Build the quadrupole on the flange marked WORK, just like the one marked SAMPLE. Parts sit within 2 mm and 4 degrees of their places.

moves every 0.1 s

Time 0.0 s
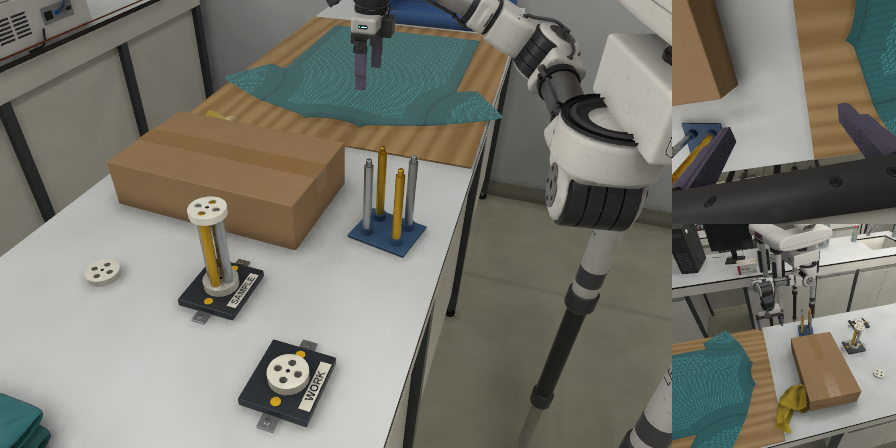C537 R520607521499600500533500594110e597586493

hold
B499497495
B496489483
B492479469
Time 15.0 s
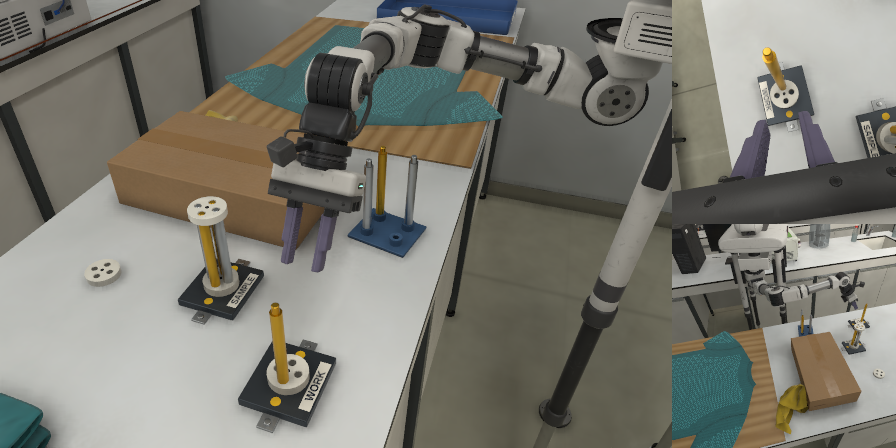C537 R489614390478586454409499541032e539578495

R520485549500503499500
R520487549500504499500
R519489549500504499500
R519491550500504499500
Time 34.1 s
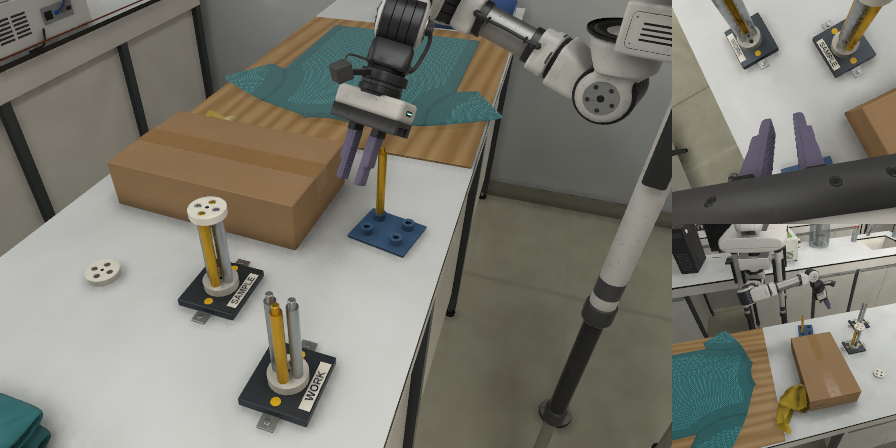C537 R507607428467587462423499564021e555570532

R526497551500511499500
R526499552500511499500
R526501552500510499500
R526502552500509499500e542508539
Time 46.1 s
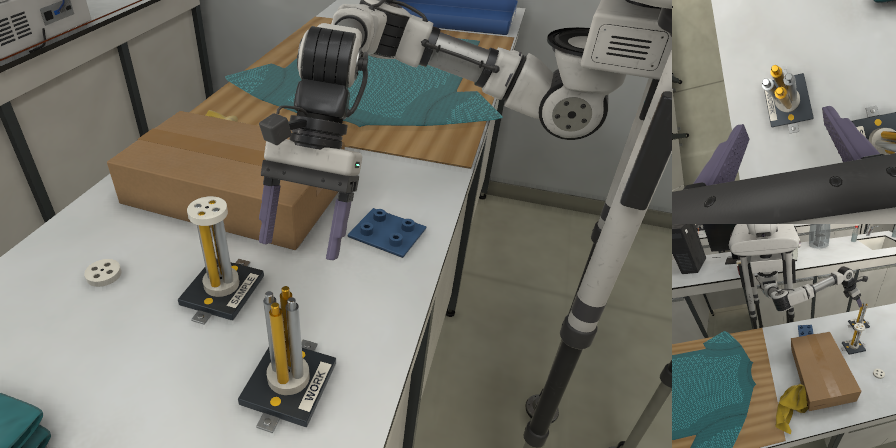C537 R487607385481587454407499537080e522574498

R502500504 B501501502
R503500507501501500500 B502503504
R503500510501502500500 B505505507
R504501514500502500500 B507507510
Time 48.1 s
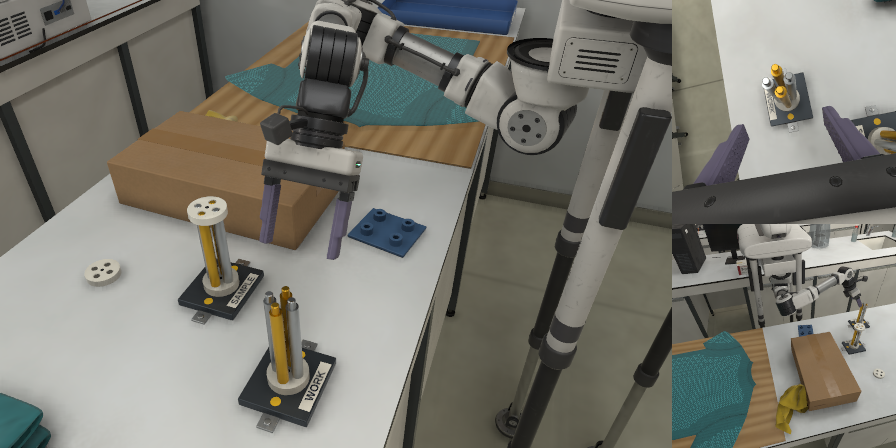C537 R487607386481587455407499537080e508573500

R470500509500504500500
R460500513500506500500
R453501516499509500500
R450503518499510500500
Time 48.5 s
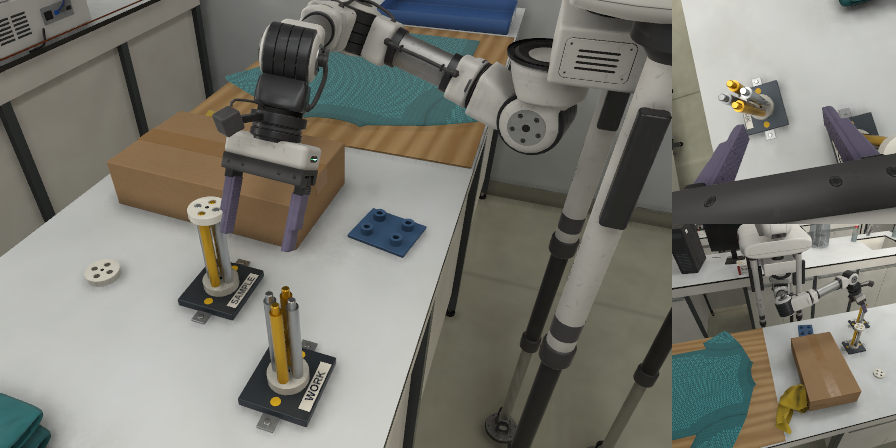C537 R474607390478587456410499543080e509575502

R449504520500511501500
R449505521500512501500
R451507523499513501500
R452509525499513501500
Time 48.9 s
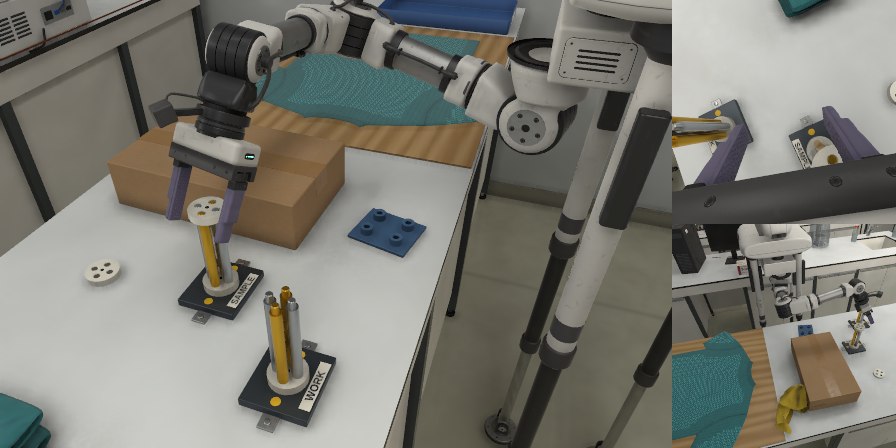C537 R450609401470586460420499560080e509577503

R453511527500514501500
R456514528500514501500
R459517530499513501500
R461520533499513501500
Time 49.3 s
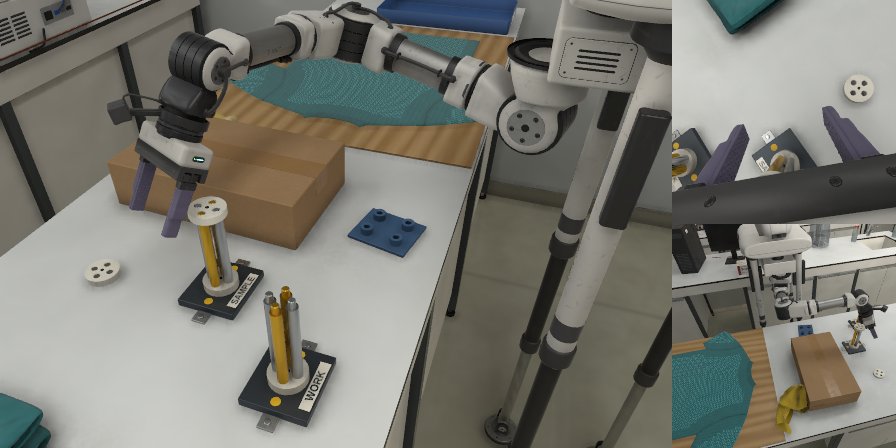C537 R432615413462586466433499574080e509579504

R464522534500512501500
R466525533500511501500
R466528530500510501500
R466531527500509500500
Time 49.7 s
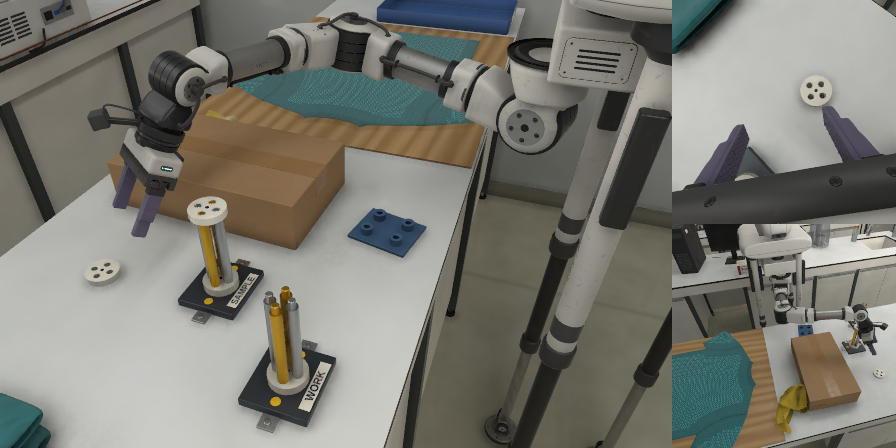C537 R417626428456585473446499584080e508585506

R469533520500507500500
R473532512500505501500
R481525504
R488517500
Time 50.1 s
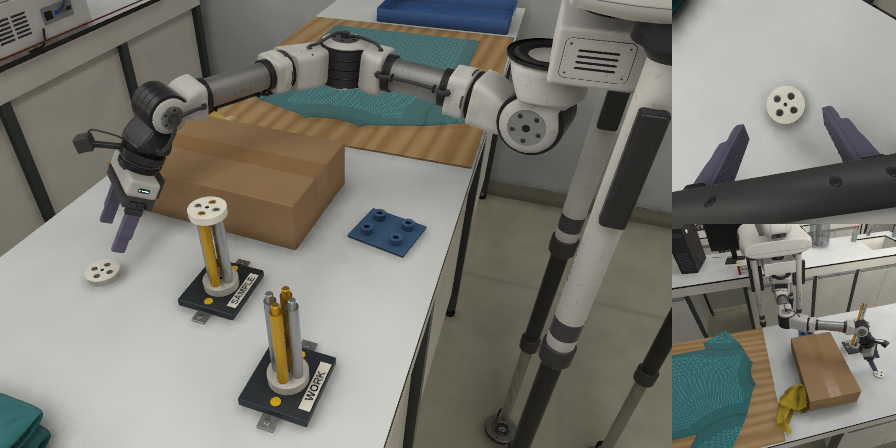C537 R407637434454585476452499588080e506592502

R495508498
R498503499
hold
hold
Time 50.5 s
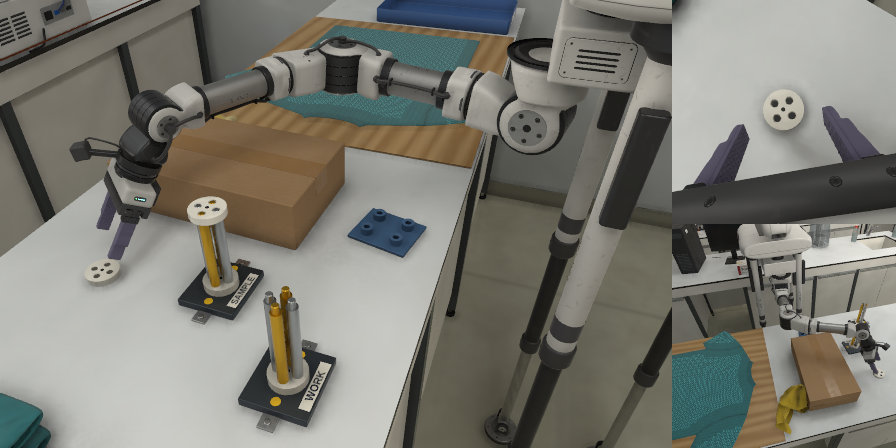C537 R405641434453585476452499588080e505593501

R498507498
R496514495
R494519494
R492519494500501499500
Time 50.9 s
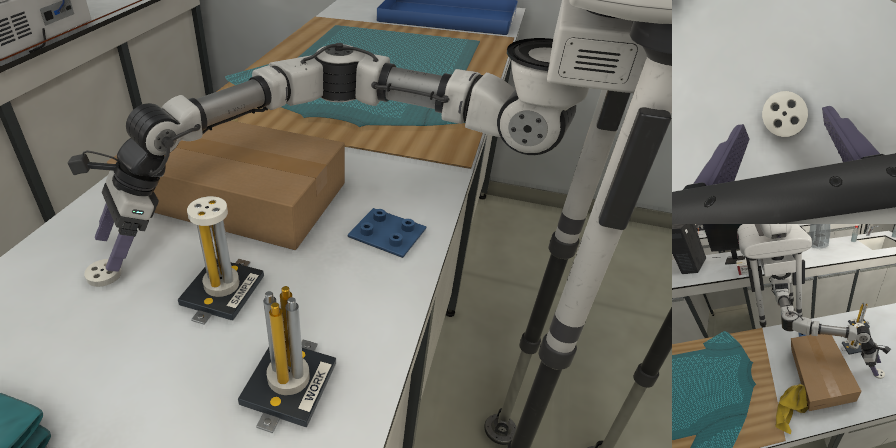C537 R403647432454585476452499588080e504595499

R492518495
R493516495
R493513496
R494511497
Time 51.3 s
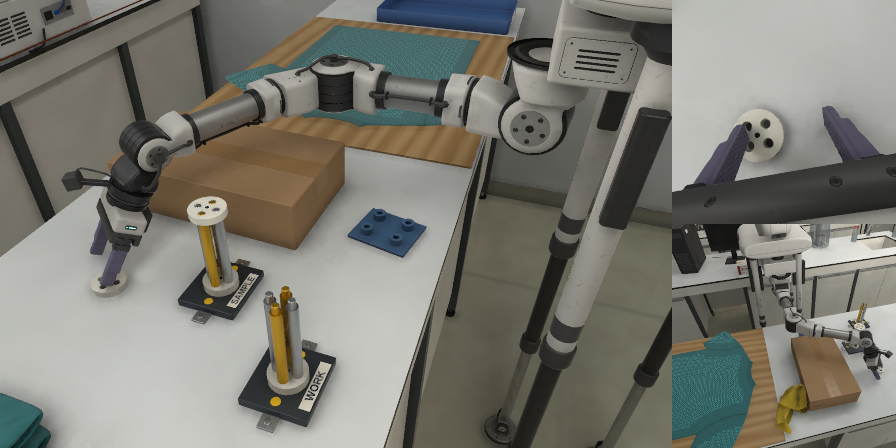C537 R400652430454585476453499588080e502599495

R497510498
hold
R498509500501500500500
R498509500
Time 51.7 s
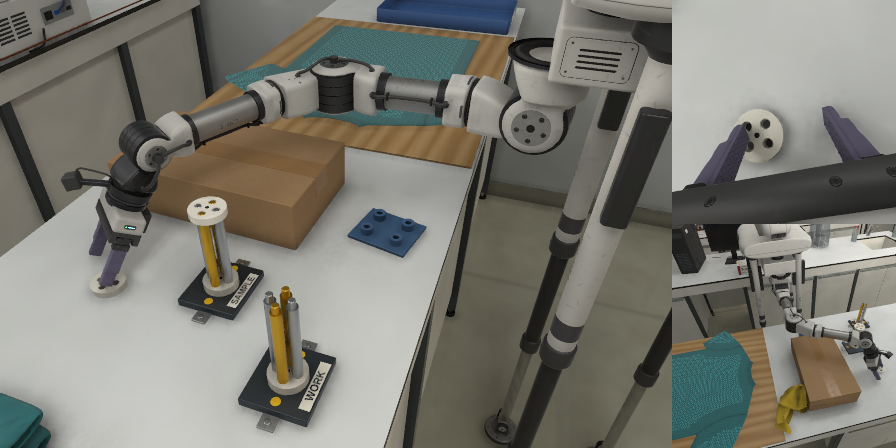C537 R400652430454585474452501588080e501600494

hold
R499508500
R502502502
R506495504
R510485506
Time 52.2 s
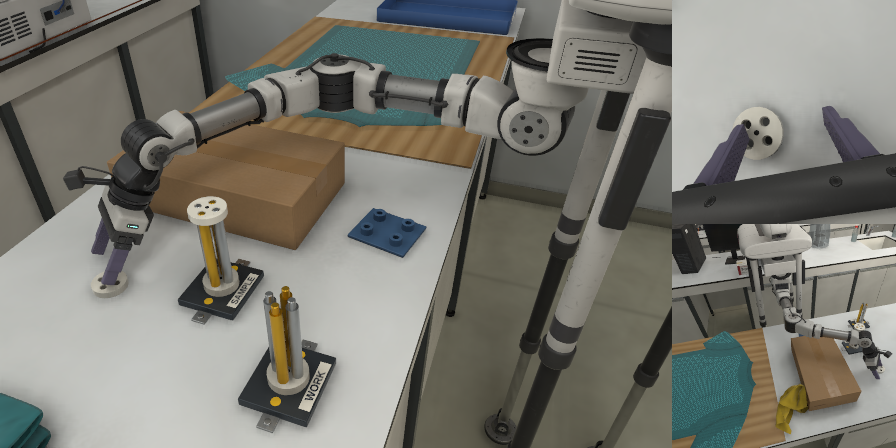C537 R401651430454585475452500588080e502599496

R513477506502501501500
R512482501
R509494493501501500500
R505507486501502500500
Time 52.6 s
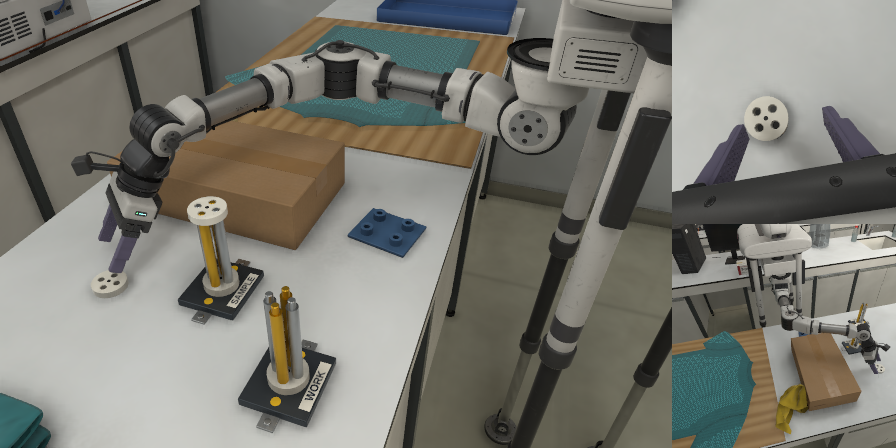C537 R405645430453585477454498589080e504594499

R503516481501503500500
R498521483
R494522488
R493519493
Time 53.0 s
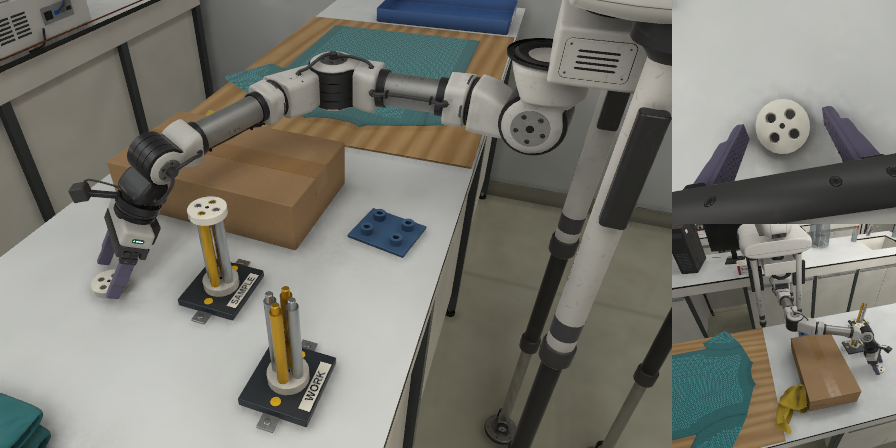C537 R404654423453586479456497590080e501597494

R495515496
R497508498
hold
hold
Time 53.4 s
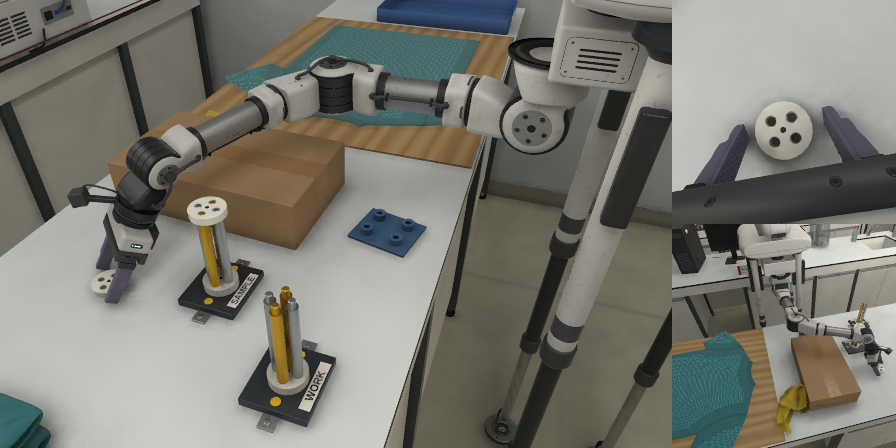C537 R404655423453585478456498590079e501599493

R498508499502501500460
R498508499502501500460
R498508499501501500460
hold
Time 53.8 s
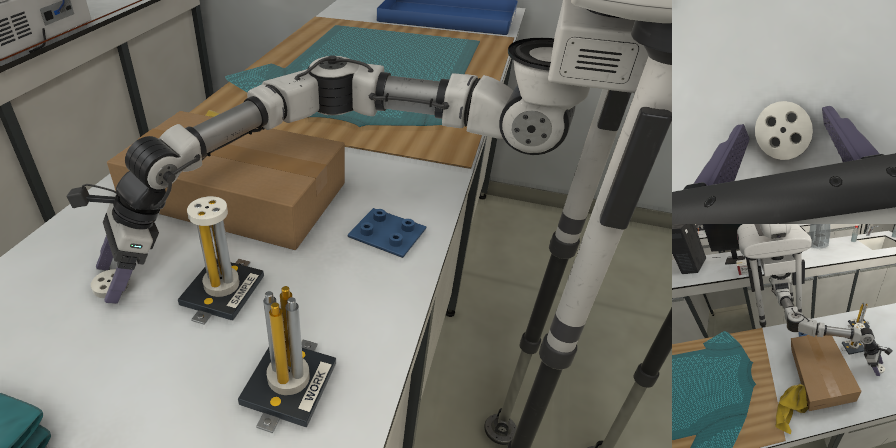C537 R404655423453586478456499590079e501599493

hold
R497507500502501501460
R496507503502501501490
R496507502502501501490
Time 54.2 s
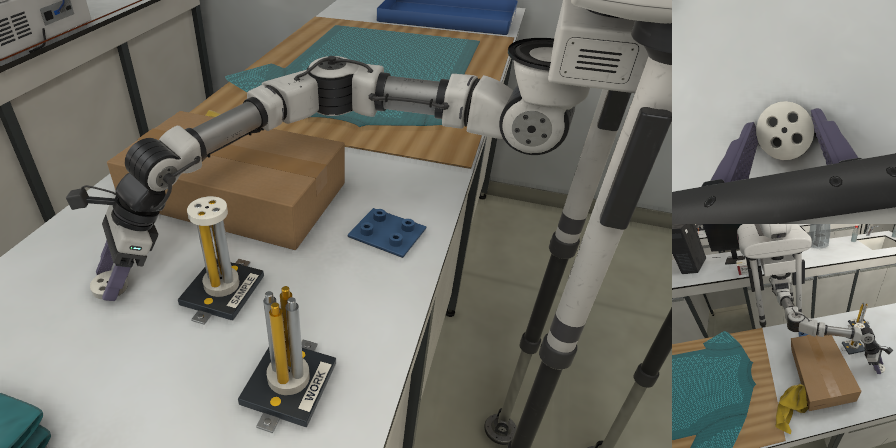C537 R404655422453585478456498590057e500599492

R498503502502500500490
R498495502
R500483499
R506468492
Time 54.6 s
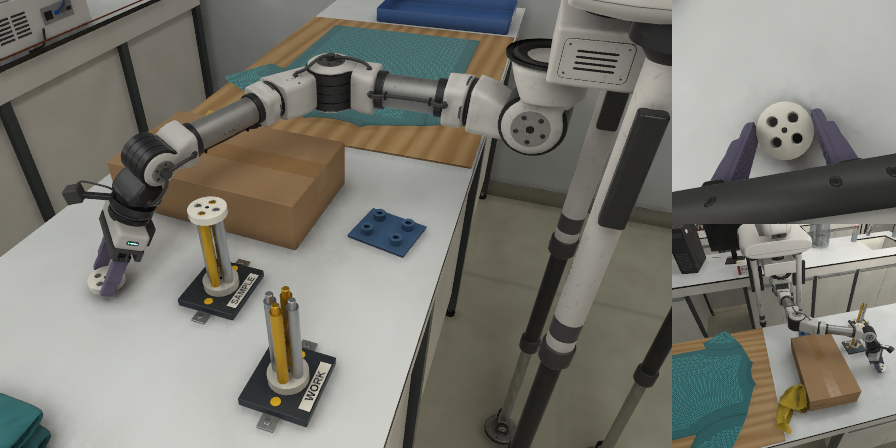C537 R403652422453586480456497590057e500597492

R514464485
R520468479500501500500
R526473473e500484496
R530472469e500486495
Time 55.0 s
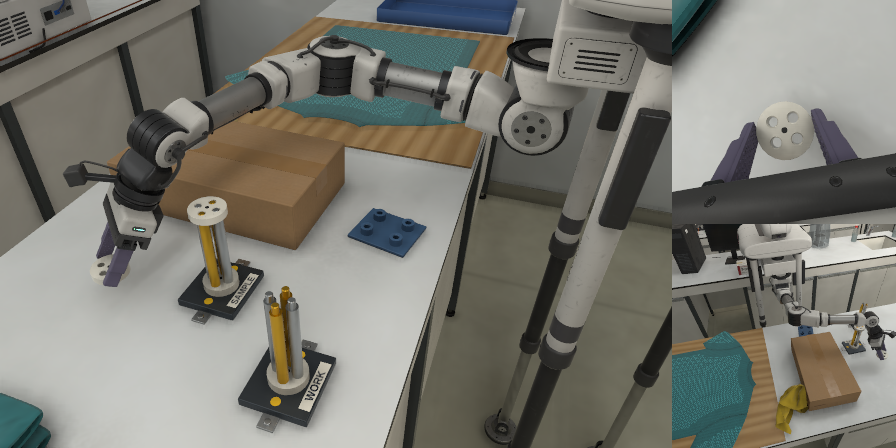C537 R411639414452586480457497590057e501589491

R533471468500501500500e500483493
R534471468e500479490
R536473468
R537473468499501500500
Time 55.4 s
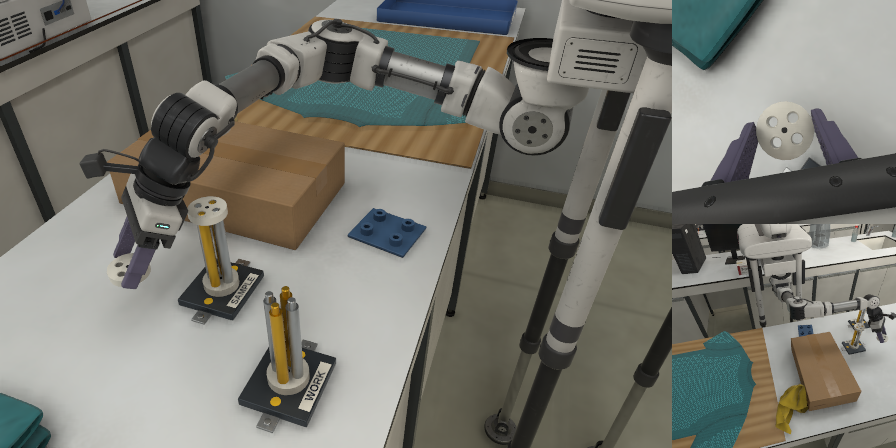C537 R427625398452586481458497591057e501581487

R538474470
R539475471500501500500
R541478472
R543480474500501499500
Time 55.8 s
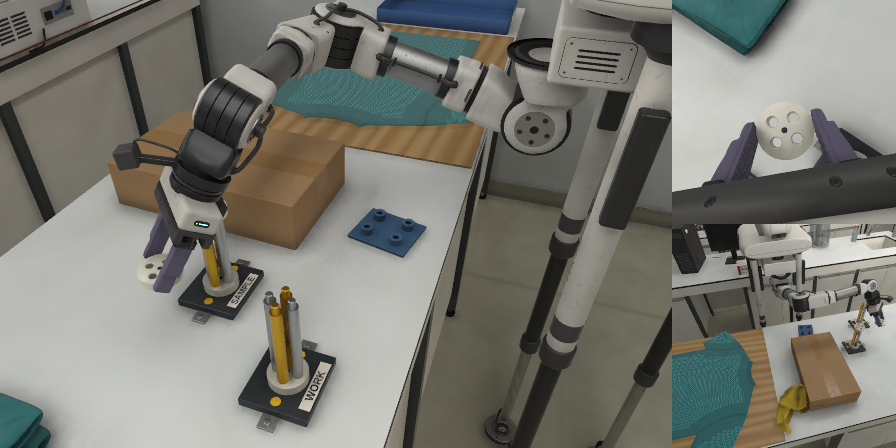C537 R443615385451585481459497591057e501573482

R546482476
R548486480500501500500
R550490482e498499488
R551493484e496504487
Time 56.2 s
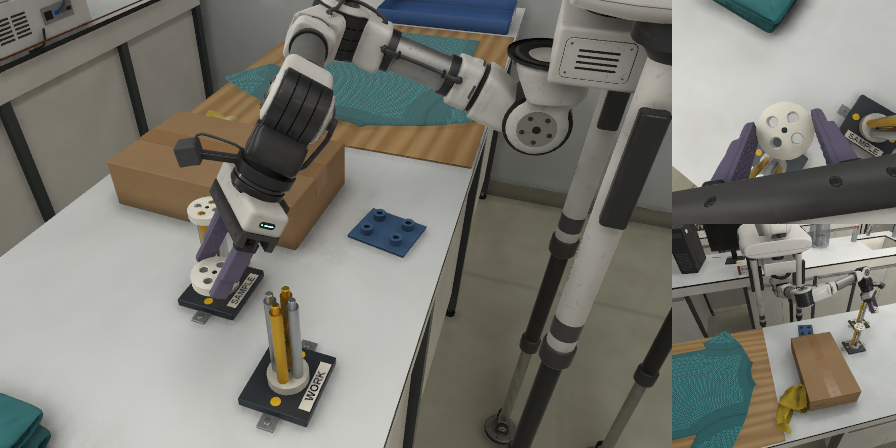C537 R464610376451585481461497592057e502568477

R547498485e498500486
R540502488500501500500
R529506491
R517510495
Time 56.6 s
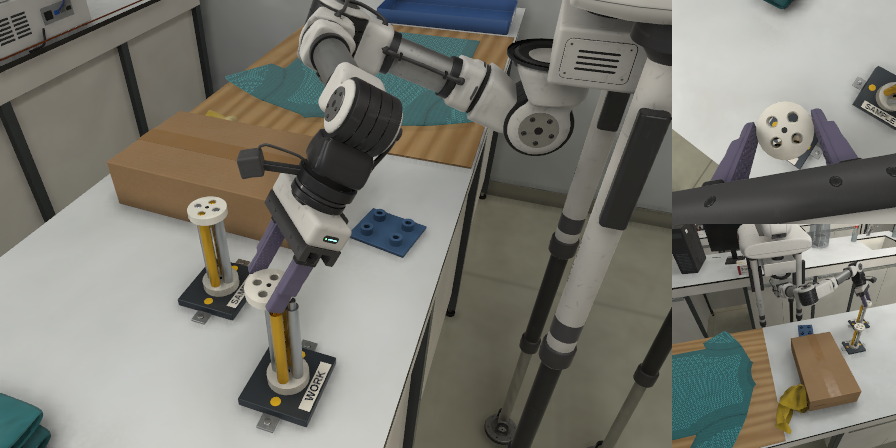C537 R478611371451585482461497592057e501567472

R508510497
hold
R501503500
hold
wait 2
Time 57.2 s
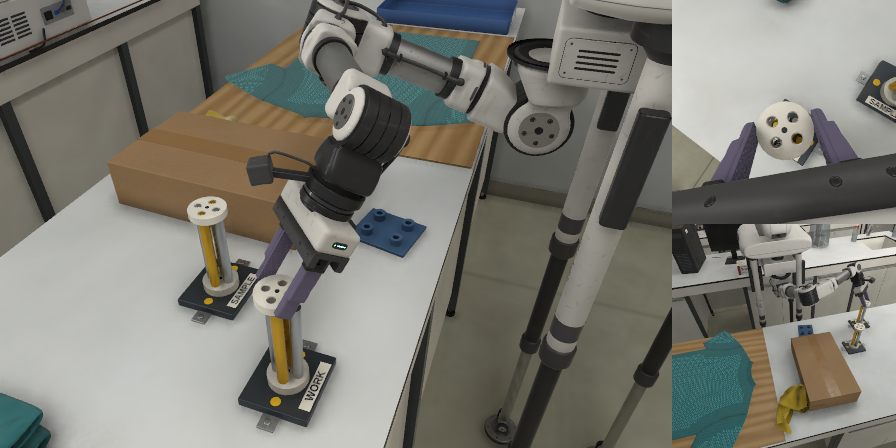C537 R480612371451585481461498592057e501567471

R500502501500499499500
R501502502499499499500
R501501502499500499500
R501502502
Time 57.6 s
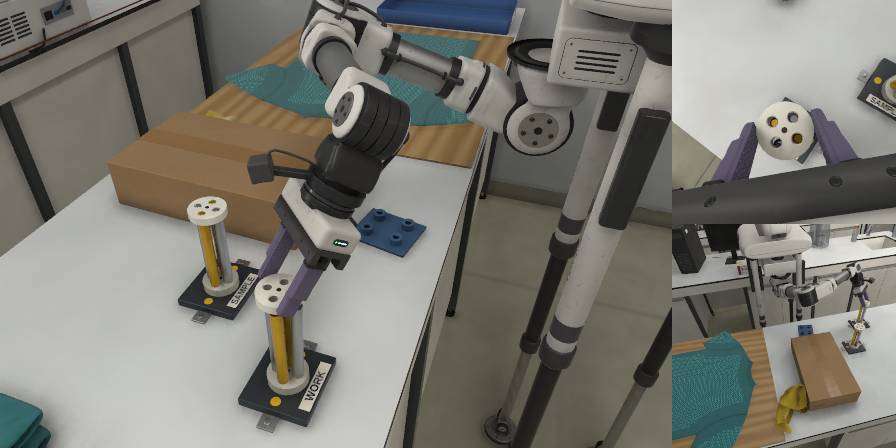C537 R480612371452585480461499592057e501568472

R500503501
R500505500
R499507500
R499509500
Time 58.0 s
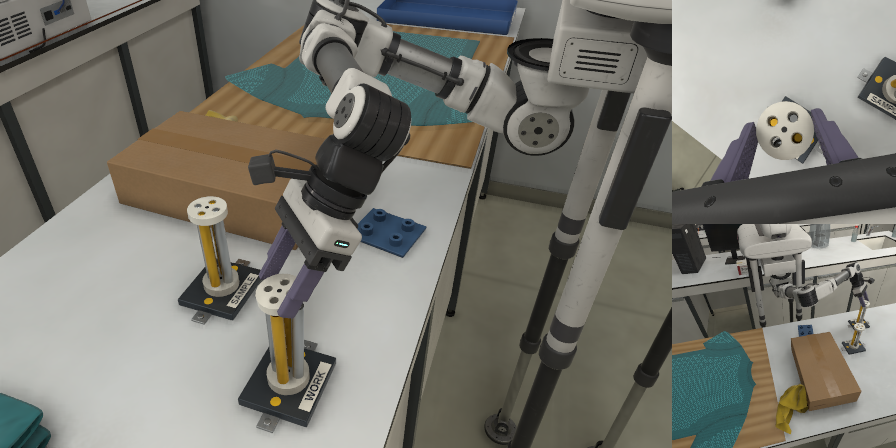C537 R481613371452585480461500592057e501568473

R499510501
R500500500500500500500
R499500500
hold
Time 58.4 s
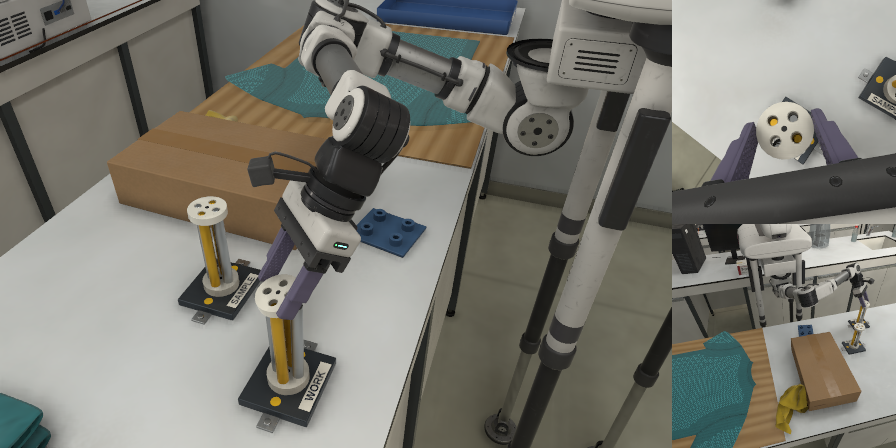C537 R480613371452585480461500592057e501568473

hold
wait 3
R500498500501500500500
R500495500
R500493500
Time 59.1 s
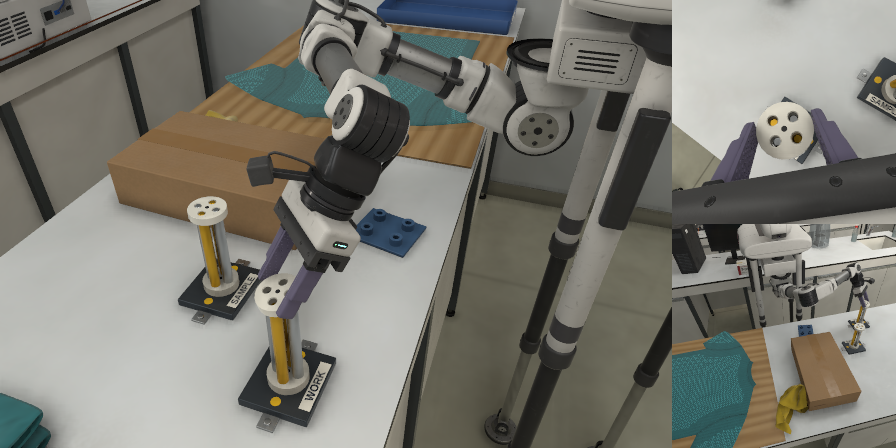C537 R480612371452586481461499592057e501567472

R500494500
R500496500
hold
hold
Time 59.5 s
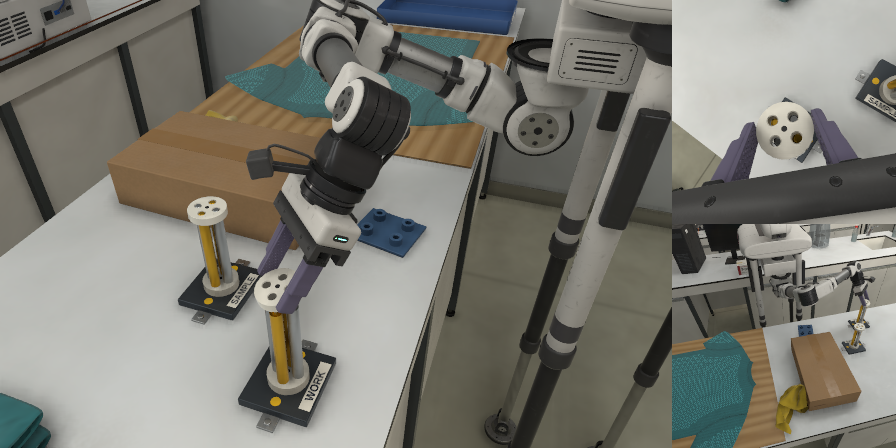C537 R480611371452586481461499592057e501567472

hold
R500499500499499502500
R500499500498499504500
R500498500497499506500e499504505
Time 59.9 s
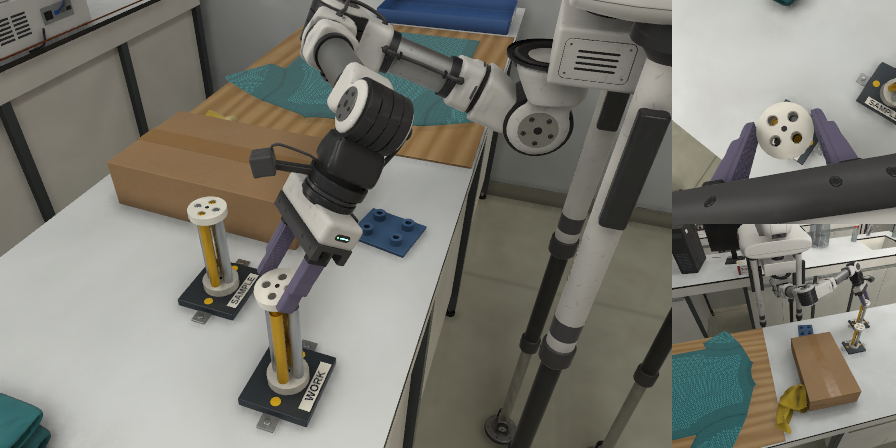C537 R480610371450584479460499592057e501567473

R500499501496500508500e498508505
R500499501496500508500e497510505
R501499500496499508500
R501500499497499507500e498506503
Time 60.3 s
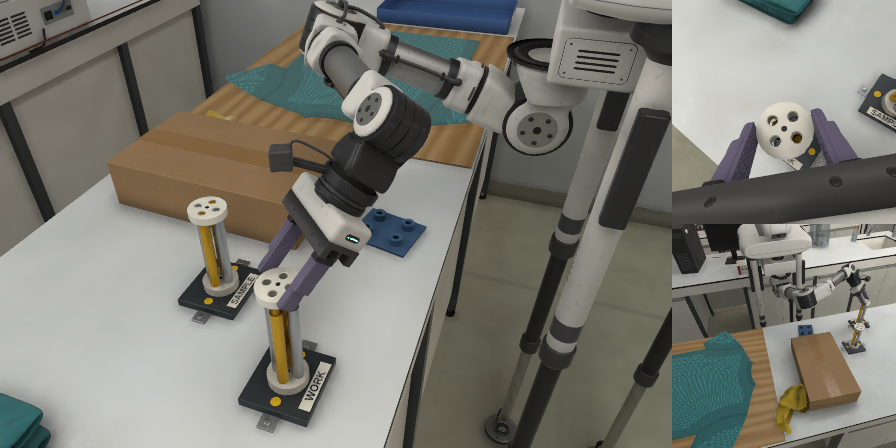C537 R480610371441576474460499591057e501570475

R501501500497500506500
hold
hold
hold
hold
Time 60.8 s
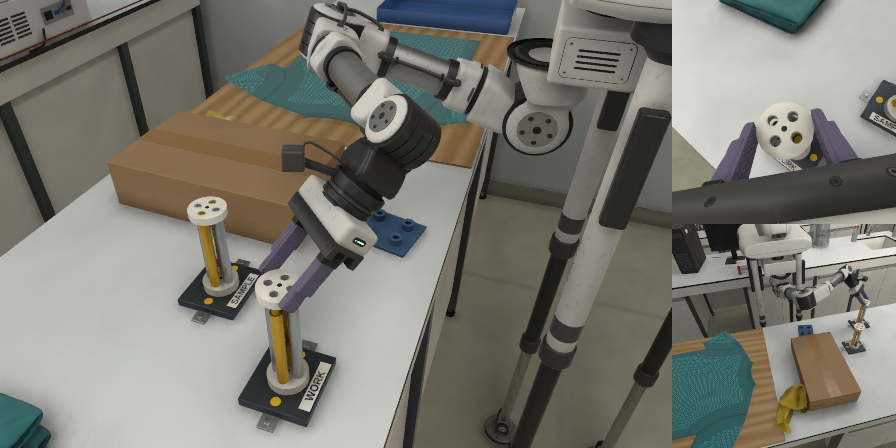C537 R481610371437572473460499591057e500571476

R500500500
R500501500501500501500
R500503500
R500504500
R500504500
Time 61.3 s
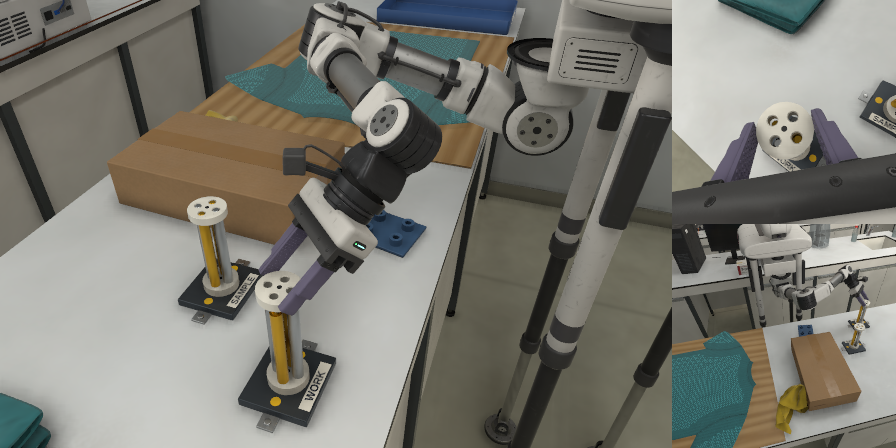C537 R481611371436572473460498591057e500571475

R500504500
R500504500
R500504500
R500505500
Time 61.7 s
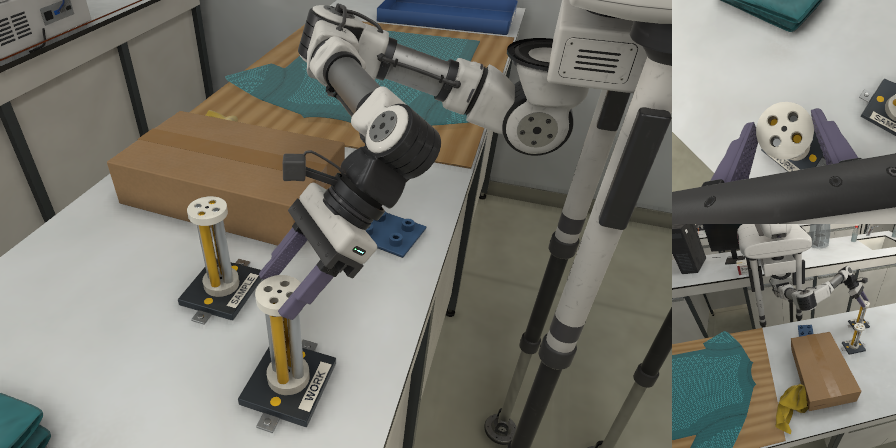C537 R481613371436572473460498591057e500572475

R500505500
R501505500
R501504500
R500503500
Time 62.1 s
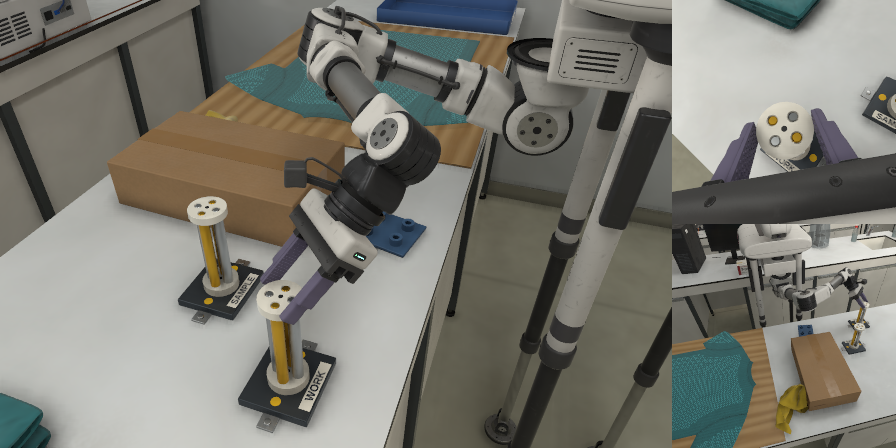C537 R481615371436572473460498591057e500573475

hold
hold
R500500500
hold
hold
hold
R500500500500500500521
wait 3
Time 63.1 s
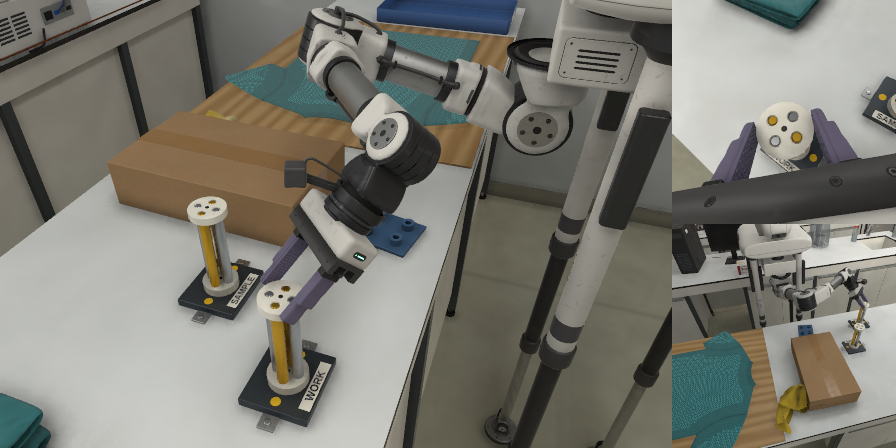C537 R481615371436572473460498591057e500573475

hold
hold
R501498501
R505493502
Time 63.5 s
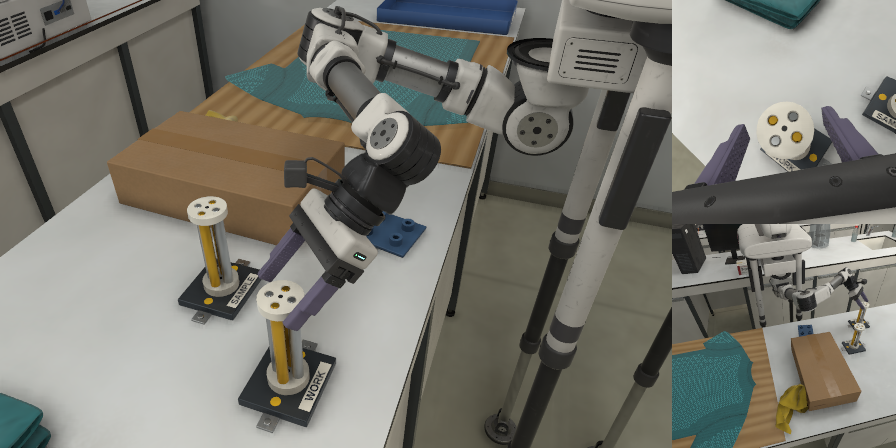C537 R481615371436572473460498591078e500572475

R508487504
R511481505
R512478506
R513476506
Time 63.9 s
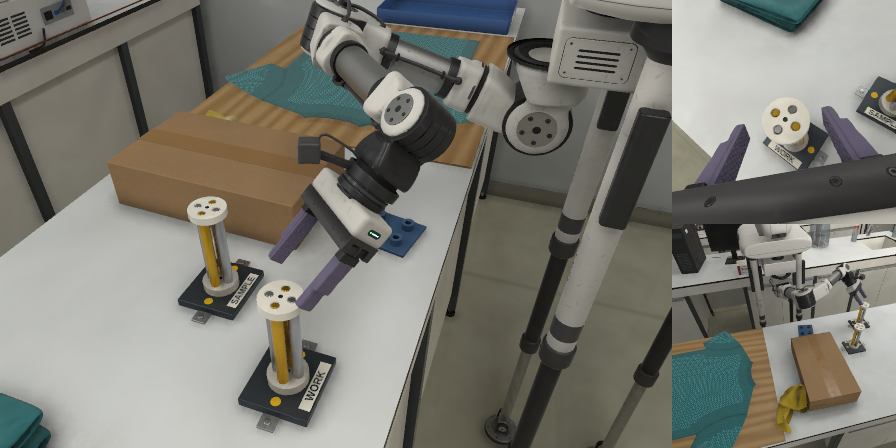C537 R485607373436572473460498591078e501569477

R514474507
R516470508
R517470507
R513476506
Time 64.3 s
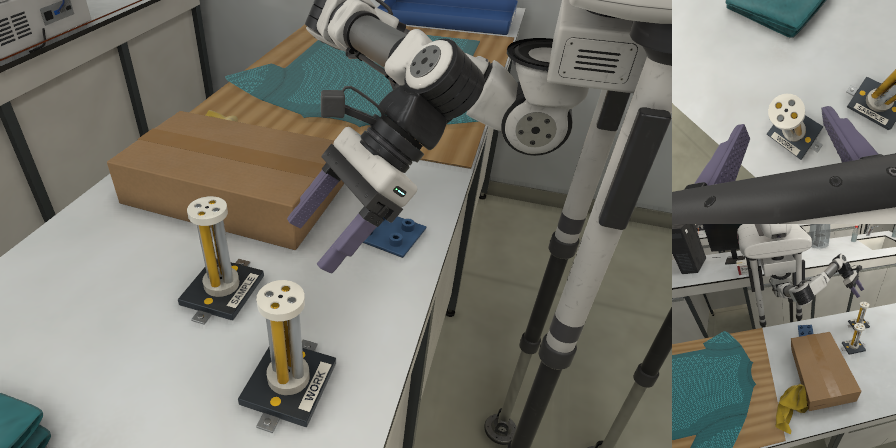C537 R492595376436572473460498591078e504563478

R508484504
hold
R501498500
R500500500
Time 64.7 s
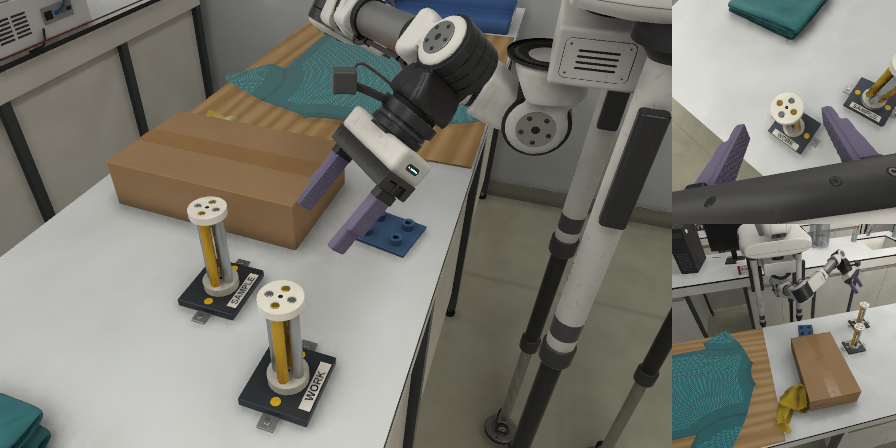C537 R494591377436572473460498591078e505561478

hold
hold
hold
hold
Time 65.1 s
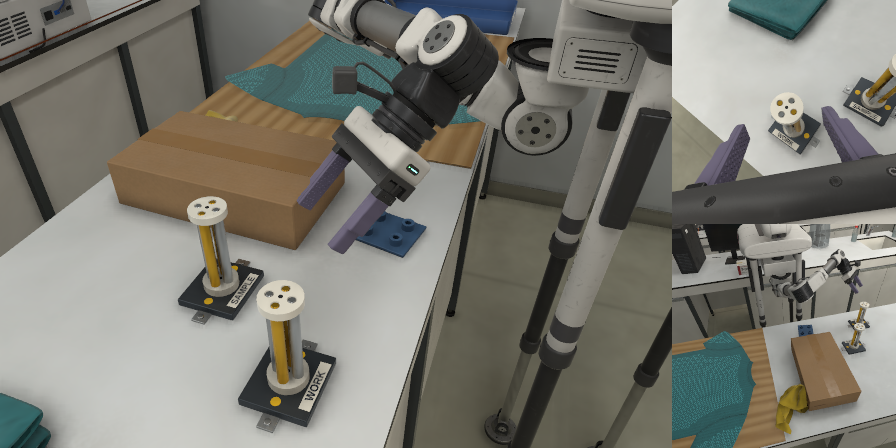C537 R494591377436572473460498591078e505561478

hold
hold
hold
hold
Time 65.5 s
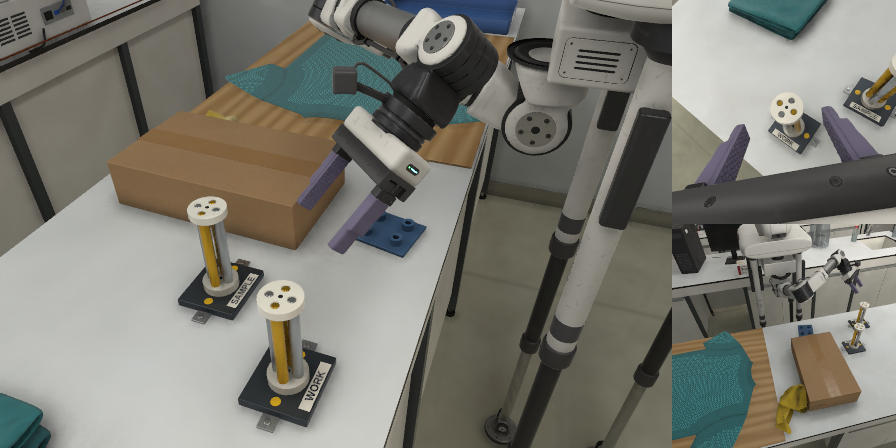C537 R494591377436572473460498591078e505561478

done
